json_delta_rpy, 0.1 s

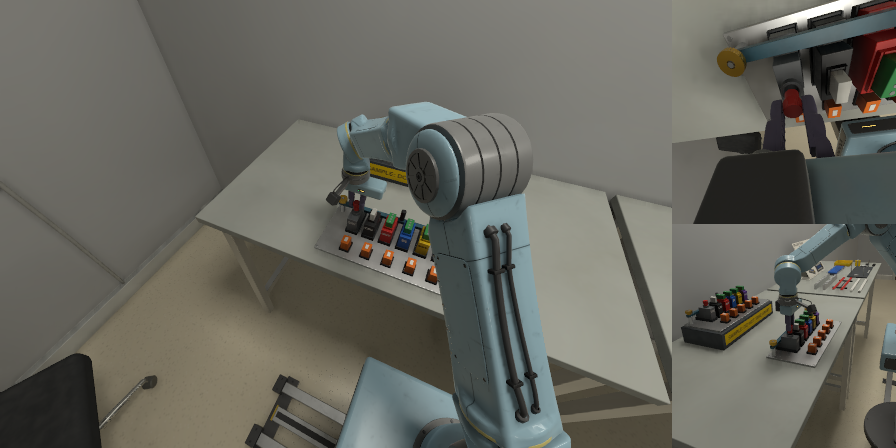R 495 378 104, 0 0 -100, -1 -100 0, 18. Base. Head 24 50. Camera 11 216 616, 59 26 -77, 41 -91 0

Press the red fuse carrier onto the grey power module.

{"arm": {"position": {"x": 0.0, "y": 0.3, "z": -3.5}, "grip": 0.00}}
